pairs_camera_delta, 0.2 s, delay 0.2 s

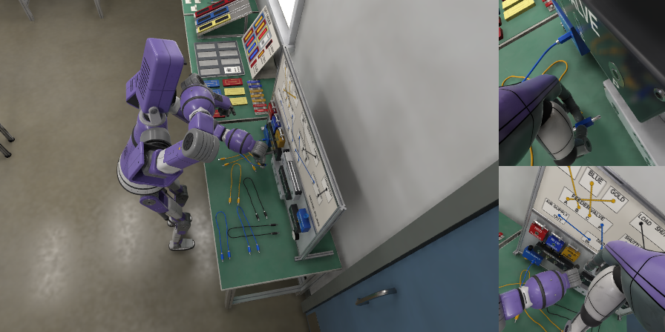R -121 -218 1379, -8 52 85, 98 -12 17, 72, tips 15 -12 123, 15 106 124, 6 44 74, -10 40 66. L 73 1 1802, 15 76 63, 19 61 -77, 0, tips 17 -35 106, 19 -56 108, 7 -45 63, -10 -43 56. Base. Camera 1576, 8 -52 -85

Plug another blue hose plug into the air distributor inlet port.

R: position x=+0 y=+0 z=+0 grip=-1 thumb thumb_x=+0 thumb_y=+0 thumb_z=+0 index index_x=+0 index_y=+0 index_z=+0 middle middle_x=+0 middle_y=+0 middle_z=+0 ring ring_x=+0 ring_y=+0 ring_z=+0 | L: position x=+5 y=+2 z=+0 rotation rx=+0.1 ry=-1.6 rz=-2.1 grip=-1 thumb thumb_x=+1 thumb_y=-10 thumb_z=-5 index index_x=+2 index_y=+10 index_z=-6 middle middle_x=+0 middle_y=+0 middle_z=+0 ring ring_x=+0 ring_y=+0 ring_z=+0 | base forward=+0 left=+0 turn_left=+0.0
